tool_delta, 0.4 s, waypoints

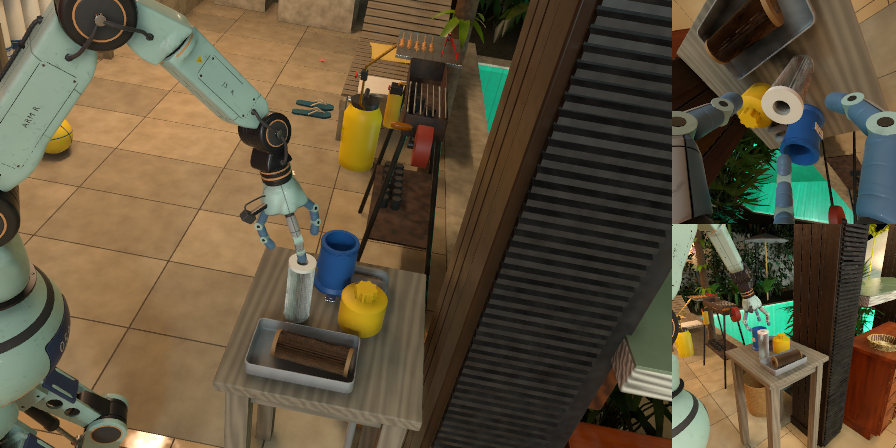R 9 748 949, 30 95 -7, -27 16 95, 91, tips 0 -53 146, 46 27 147, -46 27 146. Camera 953, 7 59 81, 99 -12 0

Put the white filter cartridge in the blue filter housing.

R501501526500500500501t500501500i500500500m501499500
